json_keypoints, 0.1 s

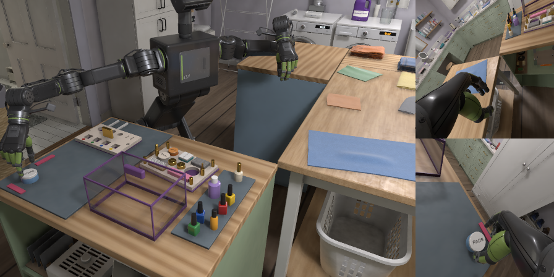R 275 -777 66, 1 0 -100, 83 -55 0, 43, tips 15 7 124, 15 87 126, 7 43 74, -10 41 66, -21 39 60. L 399 248 205, 1 0 -100, -91 42 -1, 32, tips 15 -23 124, 24 -70 125, 7 -70 125, -10 -41 66, -21 -39 60. Base. Camera 1352 -825 698, -70 50 -50, 58 82 1
{"right": {"points": [274.4, -777.0, 185.5, 248.9, -759.3, 65.4, 301.3, -794.2, 65.6], "thumb": [15.1, 7.0, 124.4], "index": [14.9, 86.7, 125.8], "middle": [6.6, 43.4, 74.1], "ring": [-10.0, 40.6, 65.7], "little": [-21.2, 38.9, 59.8]}, "left": {"points": [397.9, 248.3, 324.7, 375.2, 259.2, 204.6, 422.4, 237.2, 204.9], "thumb": [15.3, -23.3, 123.9], "index": [24.1, -70.4, 125.2], "middle": [6.6, -70.4, 125.2], "ring": [-10.4, -40.6, 66.3], "little": [-21.5, -38.7, 60.0]}, "base": [0.0, 0.0, 0.000]}

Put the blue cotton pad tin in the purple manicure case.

{"right": {"points": [273.8, -777.9, 182.2, 248.4, -759.9, 62.1, 300.7, -795.2, 62.3], "thumb": [15.1, 6.8, 124.3], "index": [14.9, 86.9, 125.8], "middle": [6.6, 43.4, 74.2], "ring": [-9.8, 40.4, 65.0], "little": [-21.0, 38.8, 59.8]}, "left": {"points": [397.8, 248.0, 324.8, 375.1, 259.0, 204.6, 422.5, 237.0, 205.0], "thumb": [15.4, -23.2, 123.8], "index": [24.0, -69.8, 125.1], "middle": [6.5, -69.6, 125.2], "ring": [-10.4, -40.7, 65.9], "little": [-21.3, -38.7, 60.0]}}
